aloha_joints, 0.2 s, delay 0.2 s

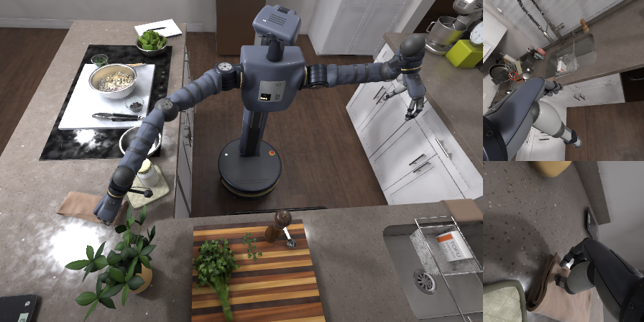R joints 94 52 -111 32 81 -44 0, 645 -704 32, -13 -41 -90, 95 -30 0, 6, tips 16 32 123, 16 63 124, 6 43 72, -10 40 65, -22 39 58. L joints 147 79 -93 109 87 -114 47, 380 440 345, 0 0 -100, -91 -42 0, 96, tips 15 12 123, 21 -106 124, 4 -106 125, -13 -107 122, -28 -104 102. Torso joints 659. Camera 984 -281 965, -52 11 -85, 9 99 7
[2.574, 1.379, -1.626, 1.896, 1.520, -1.994, 0.815, 1.00, 0.015, 0.012, 0.123, 0.021, -0.106, 0.124, 0.004, -0.106, 0.125, -0.013, -0.107, 0.122, -0.028, -0.104, 0.102, 1.633, 0.911, -1.944, 0.564, 1.418, -0.771, -0.006, 0.07, 0.016, 0.032, 0.123, 0.016, 0.063, 0.124, 0.006, 0.043, 0.072, -0.010, 0.040, 0.065, -0.022, 0.039, 0.058, 0.659]

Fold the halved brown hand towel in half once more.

[2.574, 1.379, -1.626, 1.896, 1.520, -1.994, 0.816, 1.00, 0.015, 0.012, 0.123, 0.021, -0.106, 0.124, 0.004, -0.106, 0.125, -0.013, -0.107, 0.122, -0.028, -0.104, 0.102, 1.624, 0.906, -1.939, 0.554, 1.423, -0.766, -0.010, 0.17, 0.015, 0.024, 0.124, 0.015, 0.068, 0.126, 0.006, 0.043, 0.073, -0.010, 0.040, 0.065, -0.021, 0.039, 0.059, 0.659]
